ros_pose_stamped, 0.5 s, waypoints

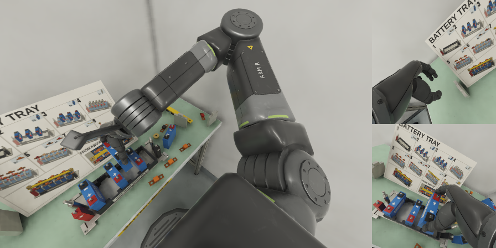R 370 -34 176, -3 24 -97, 99 12 0, 90, tips 15 -4 124, 24 101 125, 6 101 125, -10 43 56, -22 42 51. L 455 341 216, 0 0 -100, -100 0 0, 36, tips 15 -21 124, 24 -72 125, 6 -72 126, -10 -40 66, -21 -39 59. Base. Head -42 45. Camera 84 -53 531, 48 -47 -74, -67 -74 4
right_pose: {position: {x: 0.3699, y: -0.0343, z: 0.1759}, orientation: {x: -0.657, y: -0.744, z: -0.081, w: 0.091}}
right_gripper: {position: 0.0902}
right_thumb: {thumb_x: 0.0150, thumb_y: -0.0039, thumb_z: 0.1241}
right_index: {index_x: 0.0236, index_y: 0.1014, index_z: 0.1245}
right_middle: {middle_x: 0.0063, middle_y: 0.1013, middle_z: 0.1252}
right_ring: {ring_x: -0.0098, ring_y: 0.0431, ring_z: 0.0561}
right_little: {little_x: -0.0218, little_y: 0.0416, little_z: 0.0509}
left_pose: {position: {x: 0.4551, y: 0.3412, z: 0.2158}, orientation: {x: 0.706, y: -0.708, z: -0.001, w: 0.000}}
left_gripper: {position: 0.0359}
left_thumb: {thumb_x: 0.0148, thumb_y: -0.0211, thumb_z: 0.1242}
left_index: {index_x: 0.0238, index_y: -0.0723, index_z: 0.1251}
left_middle: {middle_x: 0.0060, middle_y: -0.0719, middle_z: 0.1257}
left_ring: {ring_x: -0.0097, ring_y: -0.0399, ring_z: 0.0659}
left_little: {little_x: -0.0212, little_y: -0.0388, little_z: 0.0592}
base: {forward: 0.0000, left: 0.0000, turn_left: 0.000}
head: {pan: -0.732, tilt: 0.787}

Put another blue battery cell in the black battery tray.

right_pose: {position: {x: 0.3709, y: -0.0332, z: 0.1138}, orientation: {x: -0.657, y: -0.744, z: -0.081, w: 0.092}}
right_gripper: {position: 0.0755}
right_thumb: {thumb_x: 0.0171, thumb_y: 0.0403, thumb_z: 0.1211}
right_index: {index_x: 0.0223, index_y: 0.0736, index_z: 0.1265}
right_middle: {middle_x: 0.0059, middle_y: 0.0783, middle_z: 0.1242}
right_ring: {ring_x: -0.0099, ring_y: 0.0433, ring_z: 0.0560}
right_little: {little_x: -0.0211, little_y: 0.0408, little_z: 0.0516}
left_pose: {position: {x: 0.4555, y: 0.3410, z: 0.2157}, orientation: {x: 0.706, y: -0.708, z: -0.002, w: 0.000}}
left_thumb: {thumb_x: 0.0149, thumb_y: -0.0215, thumb_z: 0.1243}
left_index: {index_x: 0.0239, index_y: -0.0718, index_z: 0.1259}
left_middle: {middle_x: 0.0060, middle_y: -0.0720, middle_z: 0.1257}
left_ring: {ring_x: -0.0098, ring_y: -0.0399, ring_z: 0.0655}
left_little: {little_x: -0.0206, little_y: -0.0389, little_z: 0.0589}
base: {forward: 0.0000, left: 0.0001, turn_left: 0.000}
head: {pan: -0.729, tilt: 0.787}
